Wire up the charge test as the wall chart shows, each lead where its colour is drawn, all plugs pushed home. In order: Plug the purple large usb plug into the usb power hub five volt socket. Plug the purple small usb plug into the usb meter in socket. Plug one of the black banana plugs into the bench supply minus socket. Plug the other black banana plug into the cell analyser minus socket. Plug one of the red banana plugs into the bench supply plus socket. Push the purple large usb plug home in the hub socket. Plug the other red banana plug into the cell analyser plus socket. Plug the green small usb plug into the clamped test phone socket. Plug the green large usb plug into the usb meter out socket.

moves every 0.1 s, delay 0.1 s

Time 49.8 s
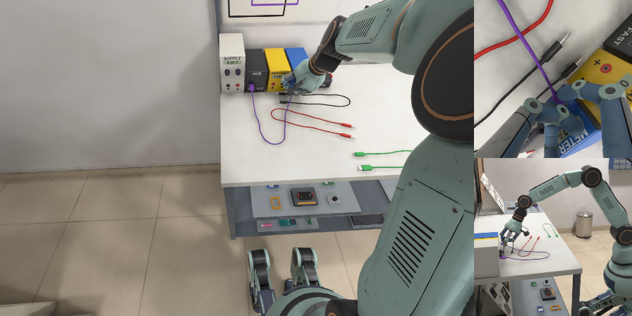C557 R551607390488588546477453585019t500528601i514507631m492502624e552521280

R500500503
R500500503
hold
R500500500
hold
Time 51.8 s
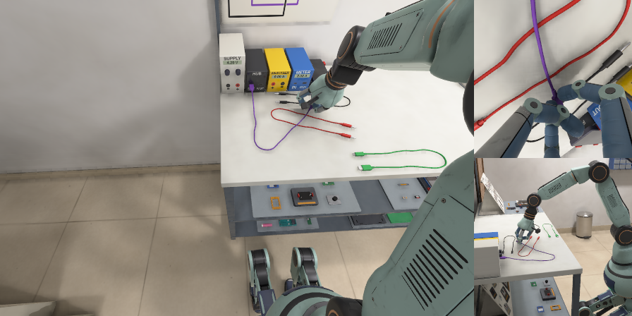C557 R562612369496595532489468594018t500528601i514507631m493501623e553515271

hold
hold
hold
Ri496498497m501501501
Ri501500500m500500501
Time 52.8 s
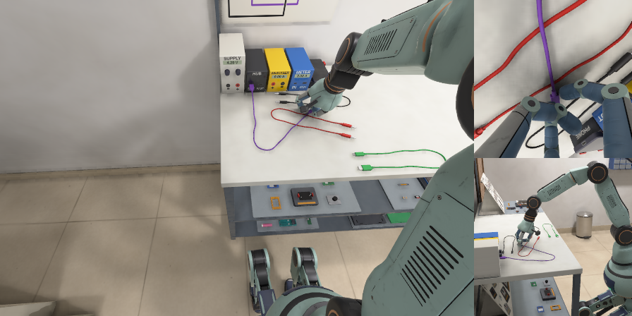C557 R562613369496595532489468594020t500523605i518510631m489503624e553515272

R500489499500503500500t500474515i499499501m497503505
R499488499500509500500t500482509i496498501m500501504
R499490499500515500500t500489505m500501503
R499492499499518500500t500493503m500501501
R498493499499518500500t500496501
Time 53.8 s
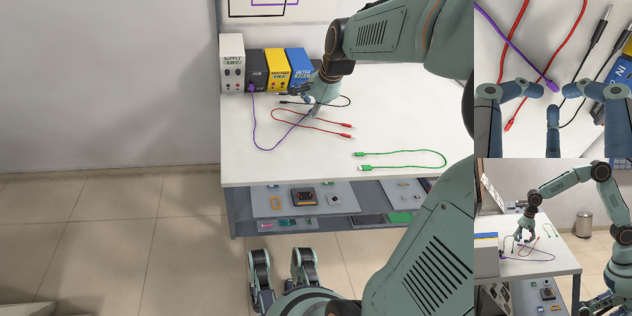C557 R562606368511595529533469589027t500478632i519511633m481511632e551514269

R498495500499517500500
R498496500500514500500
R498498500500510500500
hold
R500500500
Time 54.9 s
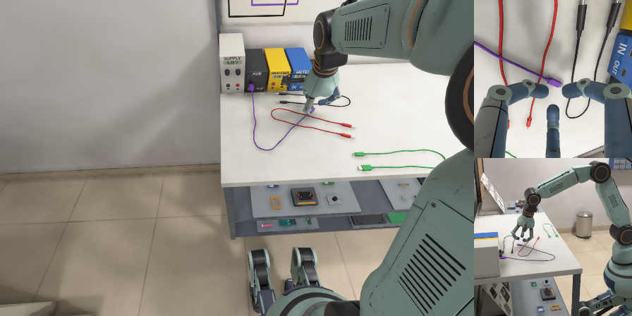C557 R561603368518595524557470576020t500490635i519511633m481511632e550515271

Rt500520488
Rt500518486
Rt500516484
Rt500515483
Rt500513484
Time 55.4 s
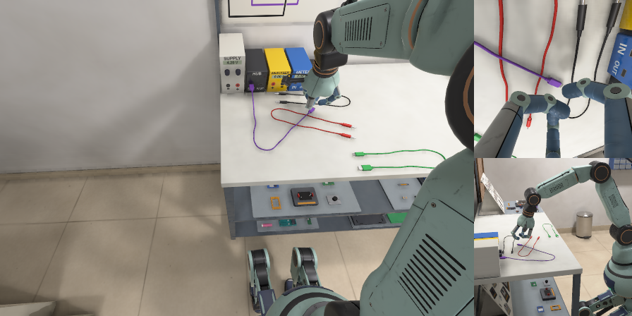C557 R561603368518595524557470576025t500519611i519511633m481511632e550515271

Rt500509489
hold
hold
R501506501500502501500t500500498
R501513501500504501500t500500499
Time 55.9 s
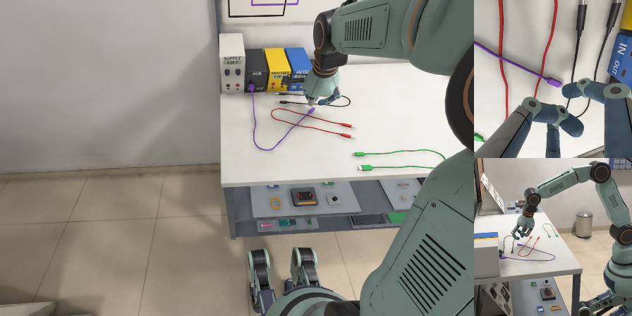C557 R561604368518595524558470576031t500528600i519511633m481511632e550515271

R502519501500505501500
R502521501500504500500t500500501
R501516501500502500500t500501502
R500510500t500501502
R500505499t500501502
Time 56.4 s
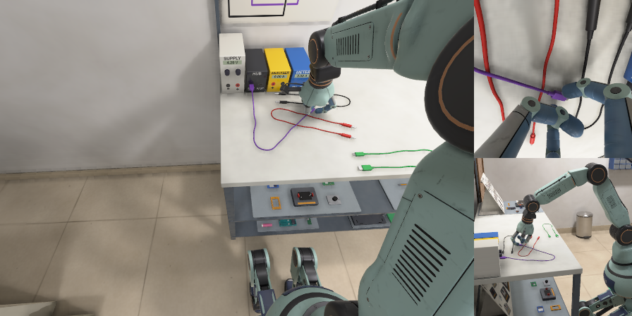C557 R562613368519596522563471572032t500528601i519511633m481511632e550517275

R500502500t500500501
hold
Rt500500499
Ri496497501m504497501
hold
Rt500500501i492495495m508495495
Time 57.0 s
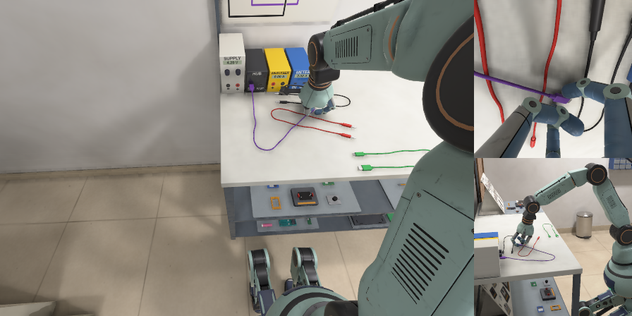C557 R562613368519596522563471572029t500529601i517510633m483510633e550517275

Ri492496495m508496495
Ri492496494m508496494
Ri492497494m508497494
Rt500499498
Rt500499499
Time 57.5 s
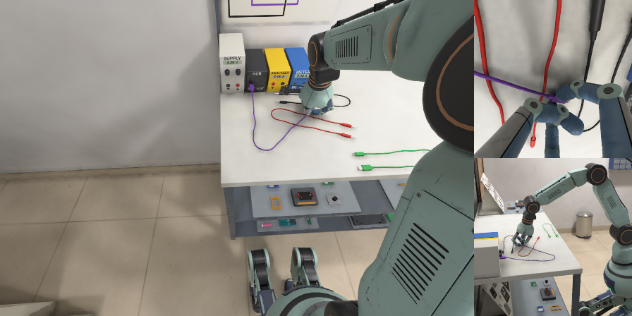C557 R562613368519596522563471572022t500529603i513505630m487505630e550517275

Ri492499495
Rt500499498
Rm508500496
hold
hold
R500495500
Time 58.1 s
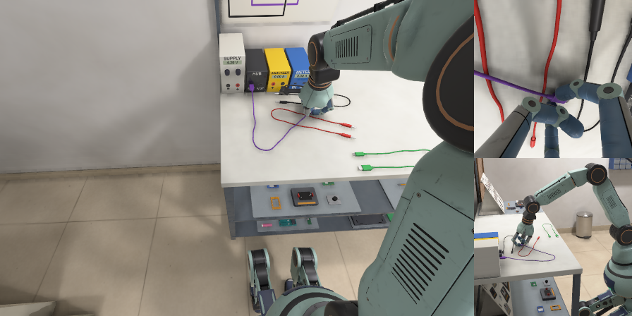C557 R562613368519596522563471572021t500527599i513505630m487505630e550517275

R500491500
R500489500
R500490500
R500493500
hold
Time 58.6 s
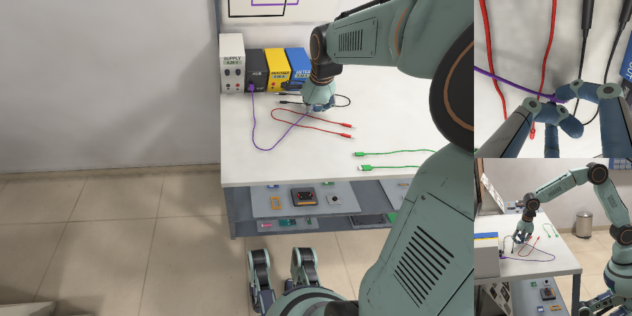C557 R562609368519596522563471572021t500527599i513505630m487505630e550516273

hold
hold
R498497501500498500500
R496494503500496500500
R494493505500493499500
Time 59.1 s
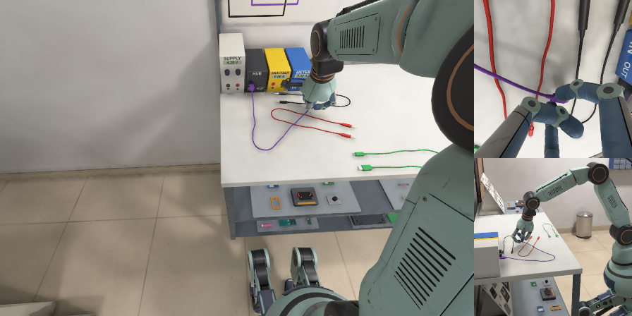C557 R561607369518596523561471574021t500527599i513505630m487505630e550516273

R492494507501490499500
R491496508502487499500
R491497508503484499500
R492498507504483498500
R493499506504483498500
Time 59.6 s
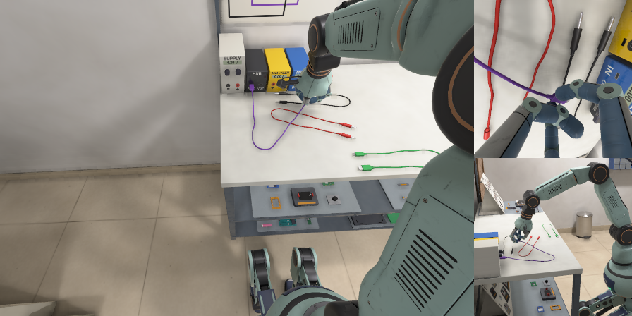C557 R556605373514594531539466586021t500527599i513505630m487505630e549516272

R494500506503482499500
R495500507503483500500
R495501507503483500500
R496501507504484499500
R497501509504485499500
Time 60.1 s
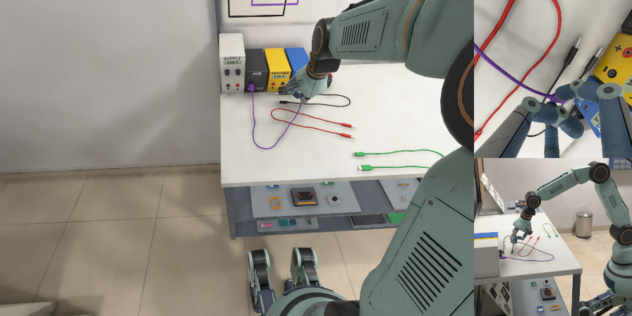C557 R553605377504592540509460591021t500527599i513505630m487505630e550515271

R497501512504487500500
R498503516504489501500
R499503518504492500500
R500501515503495500500
R499501511502498500500
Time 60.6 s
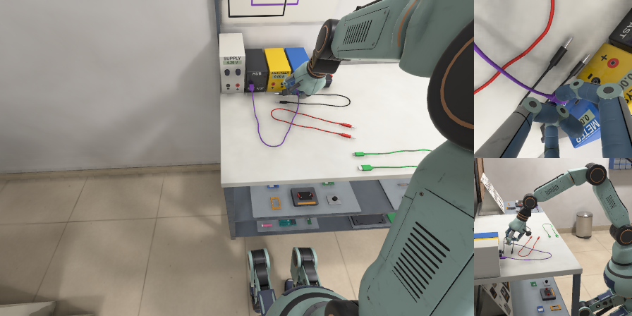C557 R552606385496589546493454589021t500527599i513505630m487505630e551518276

R499500506
R499500502
hold
hold
R501501503t500501502
R502502506t500501503
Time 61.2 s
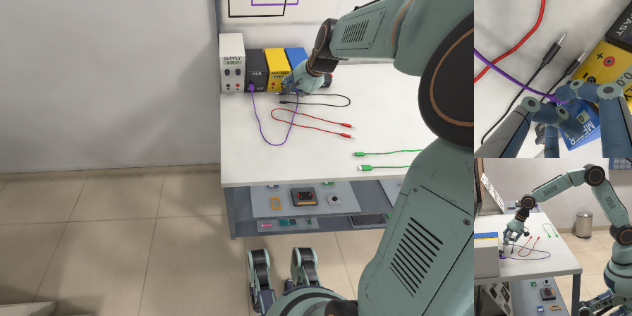C557 R552606387496588546492453588021t500527599i513505630m487505630e551518277

R502502506t500501502
R501501505t500500499
R501501504t500500498
R501501504
R500500503
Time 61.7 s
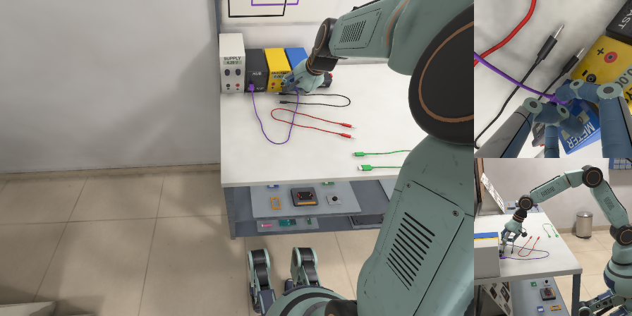C557 R553607390496589546492453588021t500528600i513505630m487505630e551520279

R500500503
R500500503
R500500503
R499500502
hold
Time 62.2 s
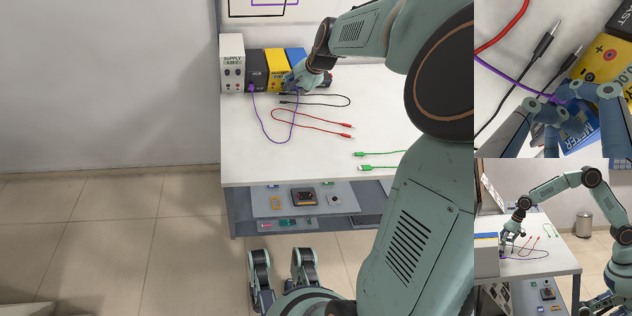C557 R553607391496588546492453588021t500528600i513504630m487504629e551521281

hold
hold
hold
hold
Ri509505502m491505503
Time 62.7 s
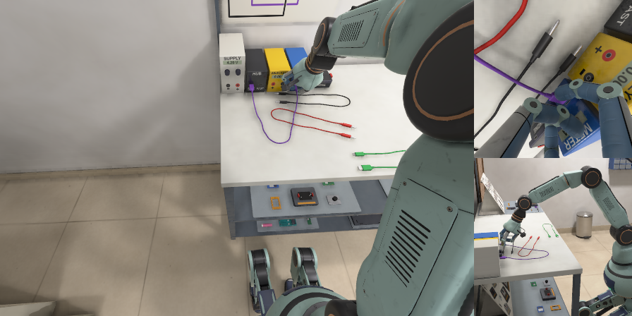C557 R552607391496588546492453588021t500528600i513504629m487504629e551521281

Ri513509507m487509507
Rt500500501i512510507m488510507
Rt500500502i498502504m501502504
Ri492497502m507497502
Ri493496502m507496502
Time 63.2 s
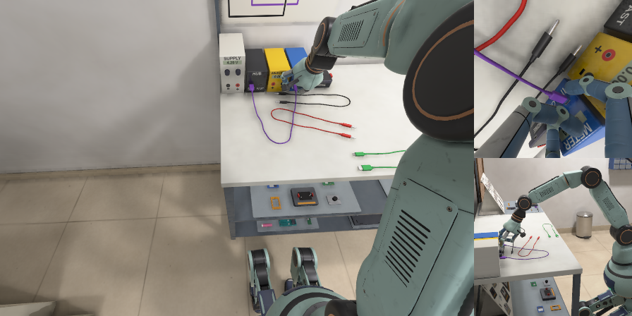C557 R552607391496588547492453588035t500528601i521512636m479512636e551521281

Rt500500501i493496502m507496502
Ri496498503m504498503
Ri498499503m502499503
Ri501501504m499501504
Ri503502504m497502504
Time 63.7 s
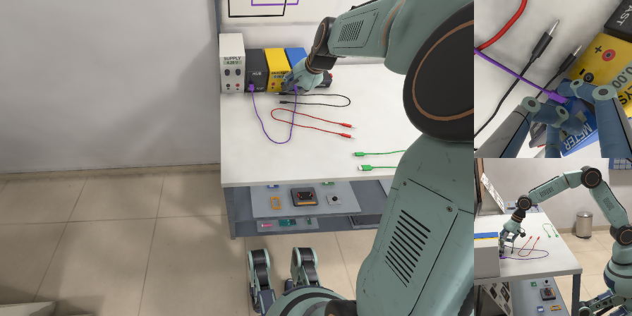C557 R552607391496588546492453588025t500528603i515508641m485508641e551521281

Ri504502504m496502504
Rt500500499i504503504m496502504
R500500499501501500500i503502503
R500500498502504501500
R499499497503506501500t500500501
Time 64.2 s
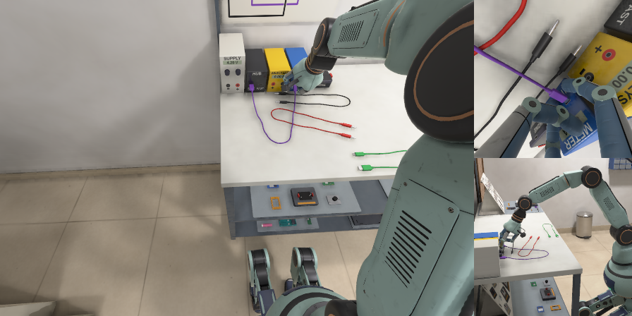C557 R552607391497588548495452588033t500528602i520512647m480511647e551520280

R499500496503507500500
R499500496503507500500
R499499496503507500500
R499500497503505500500
R499500499
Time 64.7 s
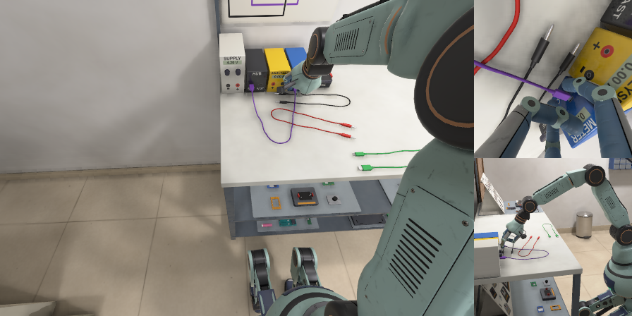C557 R552607389503585553506447585033t500528603i520512647m480511647e550518277

R500500499500501500500
hold
hold
Ri492495500m508496500
Ri488493496m512493496
Ri487493495m513493495
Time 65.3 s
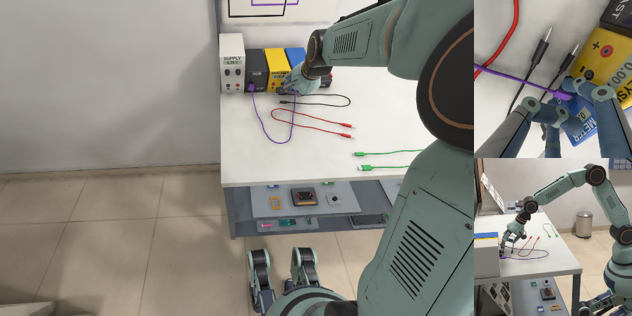C557 R552607389503585553506447585032t500528603i519511647m481510647e550518276

Ri487492494m513493494
Ri486493493m514493493
Ri485495493m514495493
Ri486498493m514498494
Rm514500494
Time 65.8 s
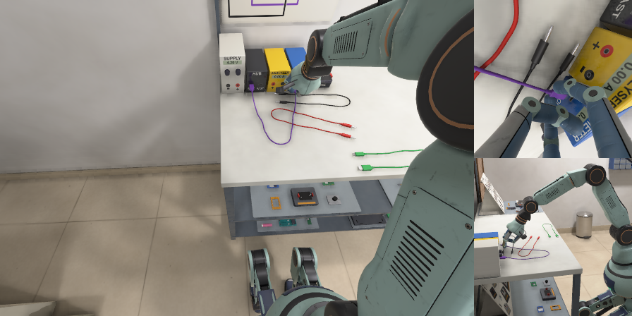C557 R552607389503585553506447585018t500528603i511502645m489501644e550518276

Rt500500498
Rt500500497
hold
hold
R501499501499497498500
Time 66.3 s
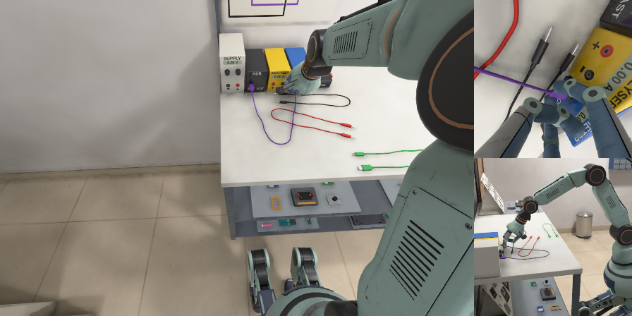C557 R552607389503585553506447585018t500528600i512502645m489502644e550518276

R501498501498494496500
R502498501497494496500
R502498502497494496500
hold
hold
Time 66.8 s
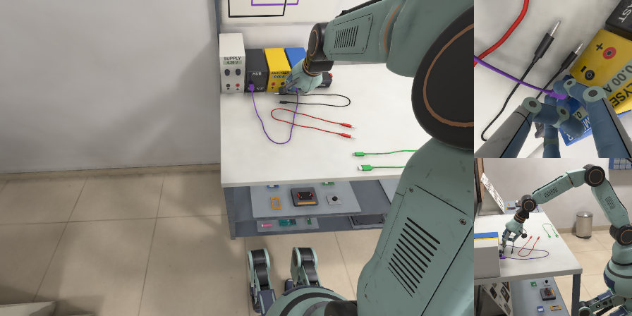C557 R553606390504587550495450587018t500528600i512502645m489502644e550519278

hold
hold
hold
R501500501
R501500503
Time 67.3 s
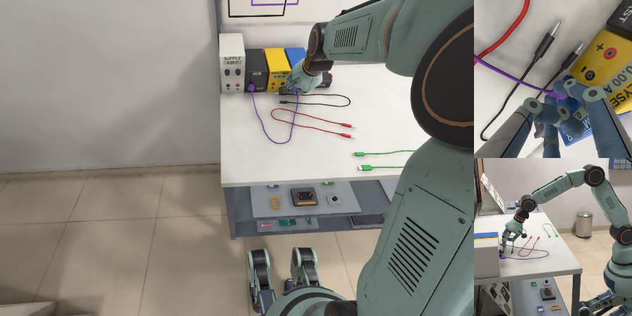C557 R553606390504587550495450587018t500528600i512502645m489502644e550519278

R500500504
R500500503
R500499502
R500499502
hold
